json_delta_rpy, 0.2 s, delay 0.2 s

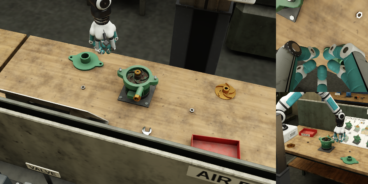R 461 -361 158, -1 0 -100, -45 -90 1, 22, tips 0 -21 144, 16 -6 143, 11 15 143, -10 15 143, -18 -6 143. Base. Camera 1416 53 1090, -62 -17 -76, -27 96 1

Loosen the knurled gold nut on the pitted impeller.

{"arm": {"position": {"x": 17.4, "y": 41.2, "z": 0.2}, "rotation": {"roll": -0.3, "pitch": 0.0, "yaw": -18.0}, "grip": 0.24}}
